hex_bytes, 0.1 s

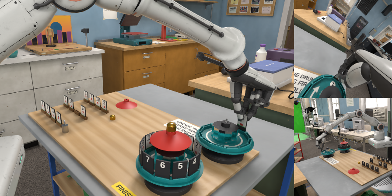R 336 327 750, 6 100 3, 86 -7 50, 0, tips 22 56 176, 33 77 178, 9 77 177, -15 61 79, -31 60 72. Base. Camera 465, 1 34 94, 100 -2 0

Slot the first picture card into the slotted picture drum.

8027FB82E800800800FFF800800800800800800800800800800800800800800800800800800
